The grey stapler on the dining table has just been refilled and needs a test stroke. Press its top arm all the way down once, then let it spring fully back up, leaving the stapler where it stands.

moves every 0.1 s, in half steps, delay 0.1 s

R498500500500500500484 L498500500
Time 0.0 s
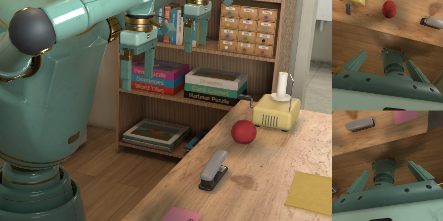C520 R486601567500600501460501408110e437561516 L526598649499600500460499408110e518558719

R512506505
R537516512500500500468
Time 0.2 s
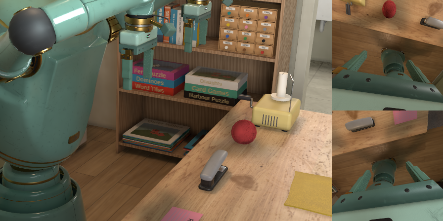C520 R487601567500600501460501408094e437561516 L526598649499600500460499408110e518558719

R563526519 L500502502
R581534526500500500472
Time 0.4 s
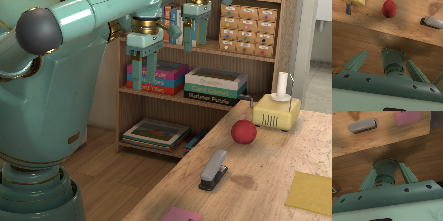C520 R492603568500600501460501408066e440562518 L526598649499600500460499408110e518558719

R592542529
R594548531498500498471
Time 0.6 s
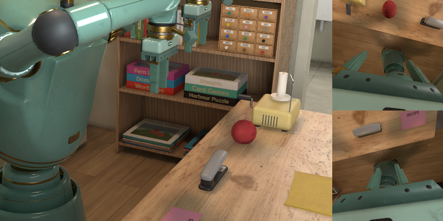C520 R504608572499600501460501408038e451563524 L526598649499600500460499408110e518558719

R592552529
R590556529500500498491
